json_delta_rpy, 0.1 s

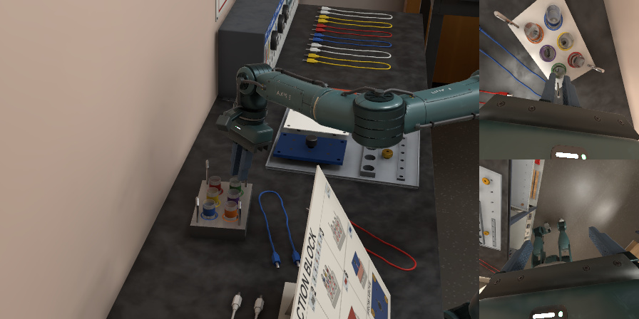R 382 -165 327, 0 0 -100, 0 -100 0, 110. L 298 687 80, -5 17 -98, 95 31 1, 15. Base. Camera -882 1143 889, 79 -31 -52, -35 -94 2

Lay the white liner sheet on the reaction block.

{"left": {"position": {"x": 0.0, "y": 0.0, "z": 6.0}}}
